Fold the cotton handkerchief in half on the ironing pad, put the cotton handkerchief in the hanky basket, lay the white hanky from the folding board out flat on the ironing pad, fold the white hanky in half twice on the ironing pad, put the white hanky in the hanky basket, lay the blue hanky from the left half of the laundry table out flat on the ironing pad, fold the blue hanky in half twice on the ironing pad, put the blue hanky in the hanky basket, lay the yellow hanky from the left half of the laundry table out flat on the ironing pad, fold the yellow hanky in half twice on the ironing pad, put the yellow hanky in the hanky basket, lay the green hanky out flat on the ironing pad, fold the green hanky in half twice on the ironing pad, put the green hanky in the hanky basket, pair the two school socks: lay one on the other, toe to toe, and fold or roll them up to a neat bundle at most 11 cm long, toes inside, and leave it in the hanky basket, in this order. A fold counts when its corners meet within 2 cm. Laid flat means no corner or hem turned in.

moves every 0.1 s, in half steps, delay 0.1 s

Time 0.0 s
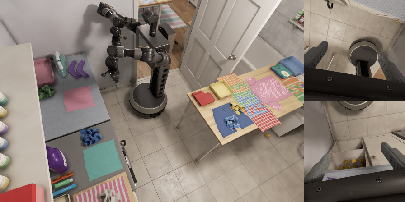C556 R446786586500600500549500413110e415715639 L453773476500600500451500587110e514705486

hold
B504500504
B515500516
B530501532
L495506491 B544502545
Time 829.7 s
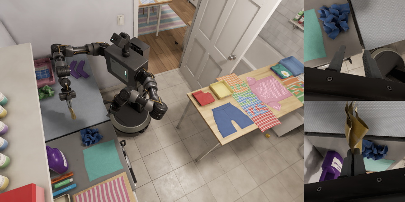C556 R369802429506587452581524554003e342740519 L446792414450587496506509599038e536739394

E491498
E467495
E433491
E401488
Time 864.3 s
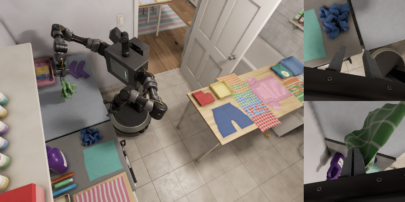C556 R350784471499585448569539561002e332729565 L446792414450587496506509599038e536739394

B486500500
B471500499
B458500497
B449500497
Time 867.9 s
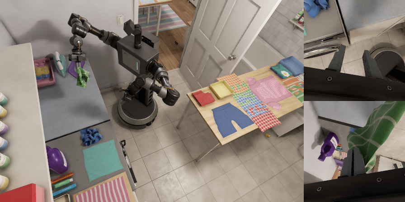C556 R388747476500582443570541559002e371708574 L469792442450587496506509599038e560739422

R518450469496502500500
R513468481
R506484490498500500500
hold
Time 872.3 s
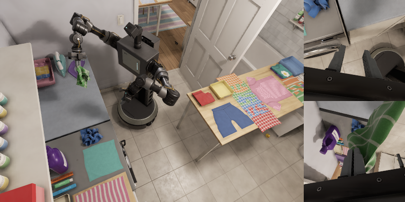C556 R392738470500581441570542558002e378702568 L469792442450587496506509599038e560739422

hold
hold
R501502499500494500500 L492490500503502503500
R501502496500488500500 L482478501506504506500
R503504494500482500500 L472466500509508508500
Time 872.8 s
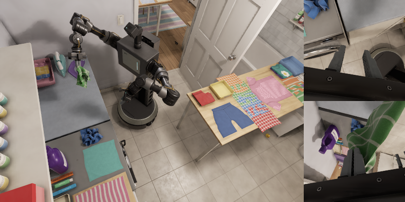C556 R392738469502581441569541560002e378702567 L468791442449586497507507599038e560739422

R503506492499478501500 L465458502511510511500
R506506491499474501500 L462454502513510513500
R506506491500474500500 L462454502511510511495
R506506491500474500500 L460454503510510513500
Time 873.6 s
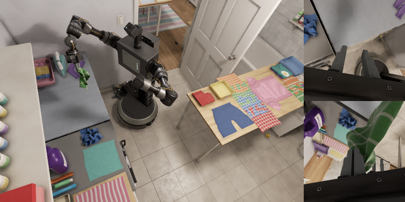C556 R394741466521581445544542579002e376706564 L453773443437576518521493598032e556739422

R504506493499474501500e506500491 L459454507510510513500
R504506493500474500500 L460456509510510513500
R506504494500474500500 L460456511511508511500e477492500
R506504494500474500500 L460456511511508511500
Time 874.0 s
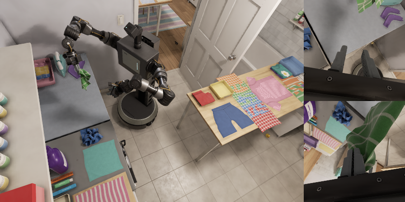C556 R395742464532581450527542586002e378706561 L444762445432568529528487595032e549738421

R504506493500474500500 L459458513511508511500
R504506493500474500500 L459458513511510511500
R504506493500476500500 L458458511511510511500
R504506493499476501500 L459456513510508513500
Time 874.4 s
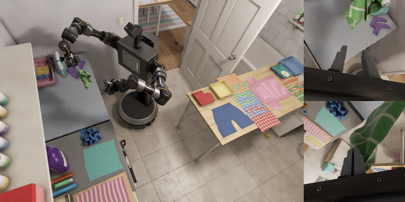C556 R396743463539581456512542590002e380706557 L436755448430561538535483592032e545737421

R504506493499474501500 L460458514510508513500
R506506494500474500500 L459458516510508513500
R506506494500474500500 L459458513511508511500
R503506494500478500500 L462462513510508510500
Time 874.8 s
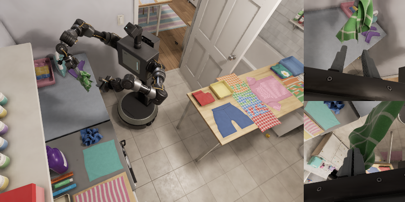C556 R397744462546581464496543590002e384706551 L428746451428552546542479588032e537737422

R501504496500480500500 L466468511509506508500
R503504497500484500500 L475474511507504507500
R501502499500490500500 L484480507504504504500
L493490504
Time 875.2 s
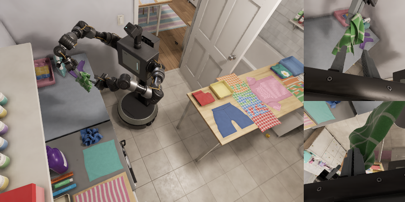C556 R397745461551581470484543589002e388705546 L422740453428545552547476585032e531737422

R500500500
L499500501
hold
hold
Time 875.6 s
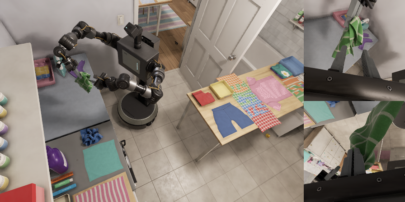C556 R397746461551581471483543589002e389706545 L421739453428545553548476585032e529736423

hold
hold
hold
hold
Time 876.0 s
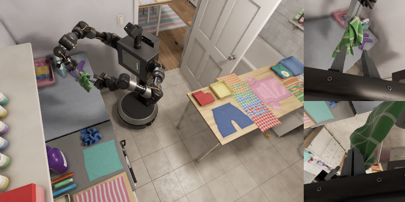C556 R397746461551581471483543589002e389706545 L421739453428545553548476585032e529736423

L500500500501500501500
hold
hold
hold
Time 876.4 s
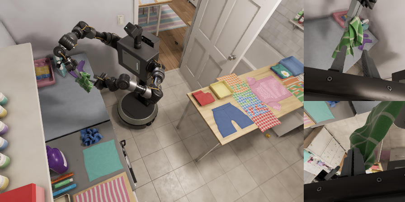C556 R397746460551581471483543589002e389706545 L421739453428544553548476585032e529737422

hold
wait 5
L497502506500496500500
L496506510499490501496
L494508517499484501500
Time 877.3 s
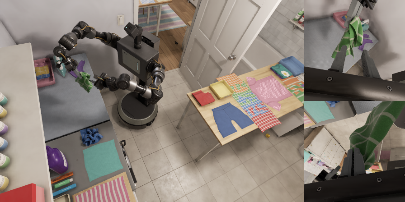C556 R397746460551581471483543589002e389706545 L420739454427544552546476585032e529737422

L493510521501482501500e511504497
L492510523501480501500e508506497
L492512520500480500495e504504499
L492512520499480501500e500502500
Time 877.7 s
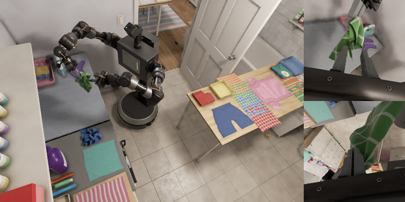C556 R397746461551581471483543589002e389706545 L419742458419543540533476591023e531739422

L490512521500480503500
L489512520501482501500
L487514518500486500500
L483512514500492500500
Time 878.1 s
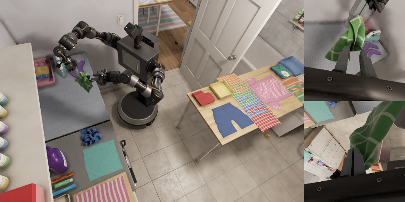C556 R397746461551581471483543589002e389706545 L417744462415543531522476595023e530739422

L482510510500496500495
L484508507
L490504501
L496502501
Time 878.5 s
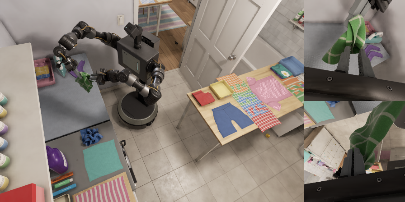C556 R397746461551581471483543589002e389706545 L413746464414543528520477595018e527739422

hold
hold
hold
hold
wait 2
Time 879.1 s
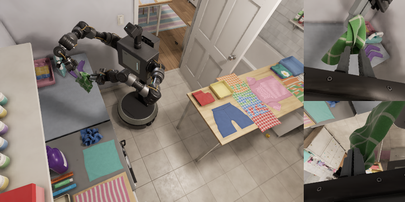C556 R397746461551581471483543589002e389706545 L413746464414543528520477595018e526739422

hold
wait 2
L497500503501500504500
L492500506503498508500
L487504507501498510500
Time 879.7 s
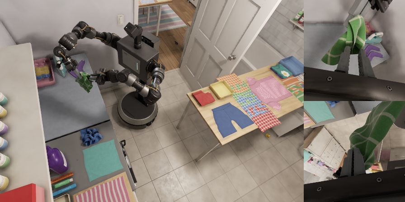C556 R397746461551581471483543589002e389706545 L413746464414542528520477595018e526740422

L483506509501498510500
L482506507501498510500
L483506506501498507500
L487502504
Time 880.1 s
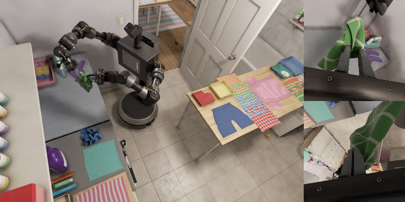C556 R397746461551581471483543589002e389706545 L410747465411535528520476595018e525744421

L492502503500500503500
hold
hold
hold
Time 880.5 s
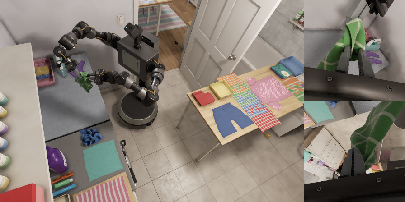C556 R397746461551581471483543589002e389706545 L408748466410533527520477595018e523745421

hold
hold
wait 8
L500500500500500500495
hold
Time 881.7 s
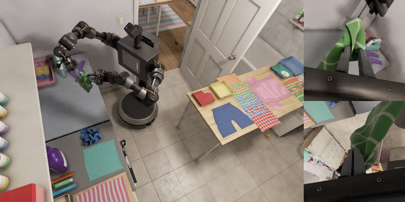C556 R397746461551581471483543589002e389706545 L408748466410533527520477595018e523745421

L500500500500500500495
L501500501500500500496
hold
L500500500500500500497
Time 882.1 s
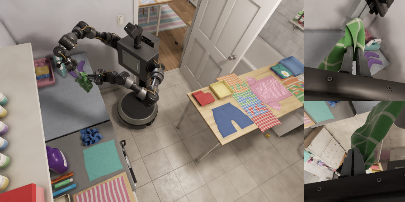C556 R397746461551581471483543589002e389706545 L408748466410533527520477595009e523746421

hold
L500500500500500500497
hold
hold
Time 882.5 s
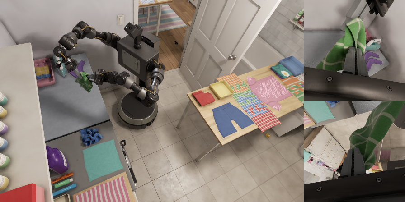C556 R397746461551581471483543589002e389706545 L408748466410533527520477595002e523746421

L500498500500500500504
hold
hold
L500500503
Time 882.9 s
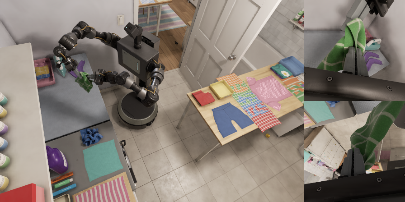C556 R397746461551581471483543589002e389706545 L408748466410533527520477595002e523745421

hold
hold
L500500500
hold
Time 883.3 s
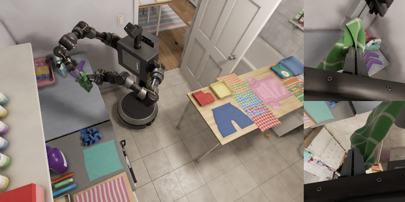C556 R397746461551581471483543589002e389706545 L408748466410533527520477595002e523745421

hold
hold
hold
R503502500499502499500 L503500497497502494500
R504506501497506497500 L506502494494504489500
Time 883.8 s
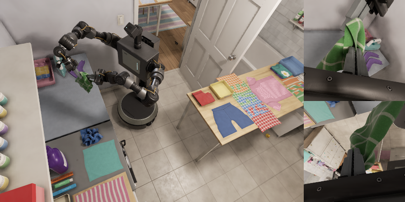C556 R397746461551581471483543589002e389706545 L408748466410533527520477595002e523746421

R504510501496510496500 L508502494493508484500
R504512504496512496500 L510502493491510480500
R506512503497512494500 L510502490490510479500
R506512503496512493500 L511502489489510477500
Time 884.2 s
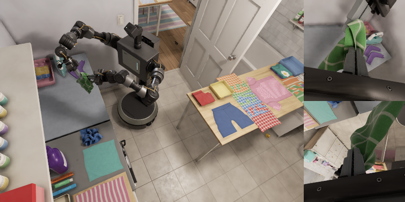C556 R398748461551579466490545589002e383708549 L409748465415543530523479595002e523740423

R507512501496514493500 L513504487489510477500e490452518
R507512501496514493500 L511504489490510479500e492452520
R506512503496514493500 L510504490490510479500e485456521
R504512501494512494500 L511502489489510477500
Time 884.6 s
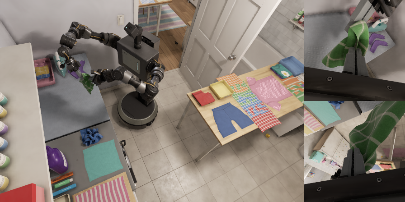C556 R399750461551575458502548588002e373715555 L412749462426559532527483595002e520729427

R504510501494514494500 L513502487489510477500
R506512503497514494500 L513502490489508480500
R507510501497512494500 L513502490490508482500
R506510500497510494500 L513500490490508482500
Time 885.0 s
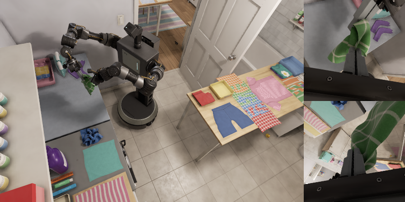C556 R400753461549572451511550586002e368719559 L414750460437571532531485594002e517723431

R504506501496508496500 L508500491493506484500
R503506503497506497530 L506500494496504490500
R501502501
hold
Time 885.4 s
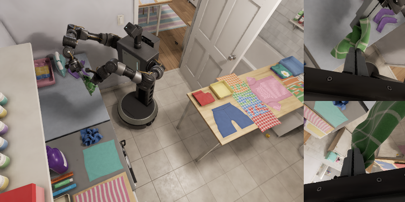C556 R401754462548569447518552584015e365723561 L416750458446579531534487593002e513717436

hold
R499498501
R486494511499504496500 L500500500497502497500
R470488521499508490500 L500500500496504496500
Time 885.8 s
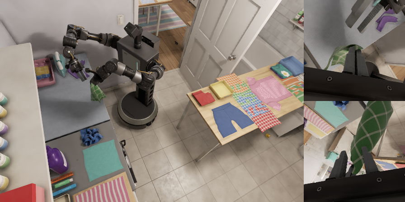C556 R401754461548569447518552584032e365723561 L416750458446579531534487593002e513717436

R456482533497510486500 L500500500496504493500
R445480541497512483500 L503502500496504493500
R441482546497514480500 L504502499494504492500
R439490547498516479500 L506500497494506492500e489474526
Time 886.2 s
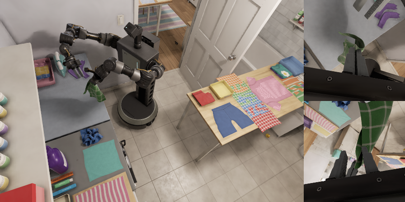C556 R393751467550564442528551581032e360727570 L416750457450582530536488593002e511714439

R448508550500516477500 L503500497494506492500
R454526553500518477500 L503500497494506492500e490472527
R456534553501518476500 L503502497494504492500
R459538550501518476500 L503500497494504492500
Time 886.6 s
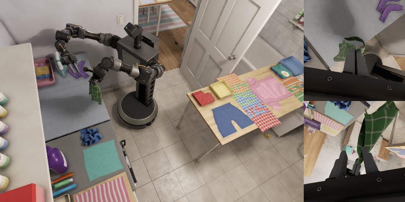C556 R381753479552554434548545575032e352739587 L417750457457586528540489591002e508708445

R465546547503516475500 L503502497493506493500
R472552543503514472500 L501502496493506493500
R483560534506510469500 L501502496493506490500e485478535
R494562523506506466500 L501500499493506490500
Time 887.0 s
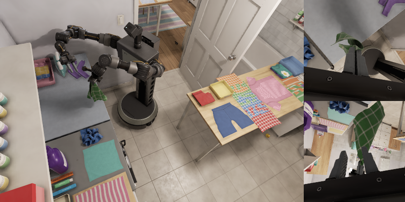C556 R375761487554546429562535570032e349749598 L418751456462589526542491590002e505706449

R503564514504504465500 L501500499493506493500
R507568513504504465500e497558531 L501502496493504493500
R509566511504504465500 L501502496493504493500
R510568510503502466496 L503500497493506493500
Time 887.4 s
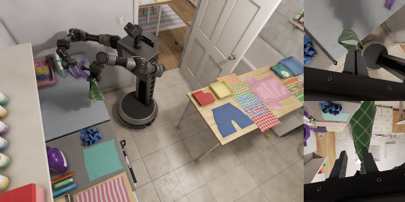C556 R374775491561535429571517568032e348762605 L418751456469592523545493589002e502702455

R516568504498500470500 L501500499494506492500
R521568498494498475500 L500502497494506492500
R525562491490498479500 L500502497493506493500
R527554487487496484500 L501500496494504494500
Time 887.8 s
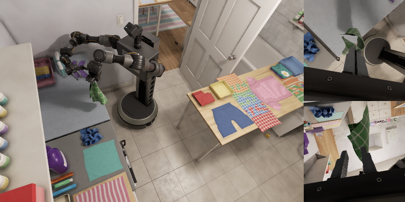C556 R378789492567521428573501568028e349774608 L418751455475595520548494587002e497700461

R524540487489496489500 L503500497496502496500
R517528491493498493500 L501500499497502497500
R508514497
hold
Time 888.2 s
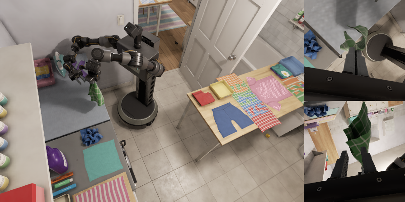C556 R382798490569509429572500570028e350783606 L418751454478596518550495587002e494699465

hold
hold
hold
L501500499
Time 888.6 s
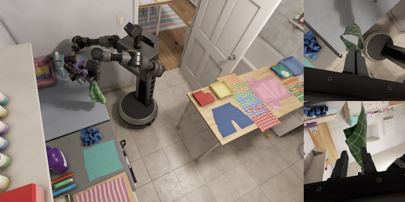C556 R382798490569509428572500570028e350784606 L418751455479596517550496586002e494699466

hold
L501500499
hold
hold
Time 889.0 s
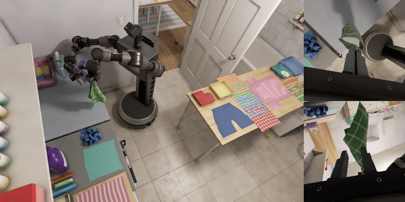C556 R382798490569509429572500570028e350784606 L418751454479596517550496586002e494699466

hold
hold
hold
hold
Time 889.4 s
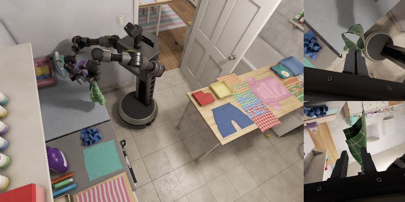C556 R382798490569509429572500570028e350784606 L418751454479596517550496586002e494699466

hold
hold
hold
hold
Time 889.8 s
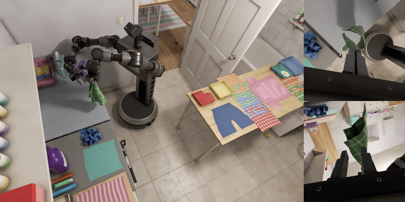C556 R382798490569509429572500570028e350784606 L418751454479596517550496586002e494699465

hold
hold
hold
hold
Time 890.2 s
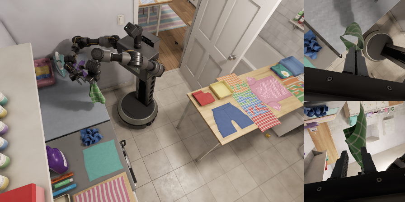C556 R382798490569509429572500570028e350784606 L418751454479596517550496586002e494699466

hold
hold
hold
hold
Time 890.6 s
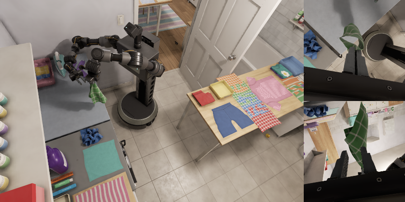C556 R382798490569509429572500570028e350784606 L418751454479596517550496586002e494699466

hold
hold
hold
hold
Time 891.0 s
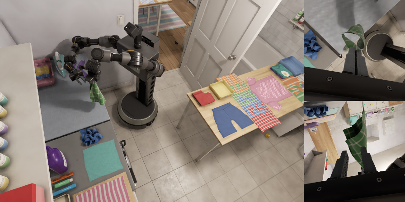C556 R382798490569509429572500570028e350784606 L418751454479596517550496586002e494699466

hold
hold
hold
hold
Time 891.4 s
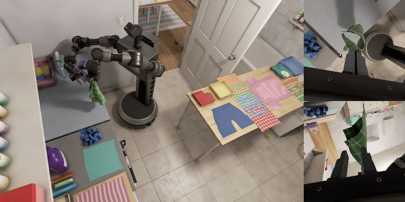C556 R382798490569509429572500570028e350784606 L418751454479596517550496586002e494699466

hold
hold
hold
hold
